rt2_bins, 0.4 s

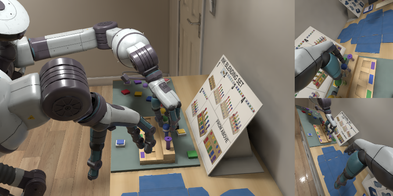R 499 -637 291, 0 0 -100, 87 50 0, 119, tips 21 -14 152, 30 130 154, 6 130 155. L 710 -273 109, 2 -2 -100, -56 82 -2, 16, tips 19 -31 153, 23 -80 155, 9 -55 80. Base. Camera 443 -1235 763, 18 86 -48, 98 -22 -3

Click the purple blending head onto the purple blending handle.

0 128 128 128 128 128 128 0 128 128 128 128 128 128 128 128 128 128 128 133 128 128 128 213 129 127 128 128 128 128 128 128 136 128 128 128
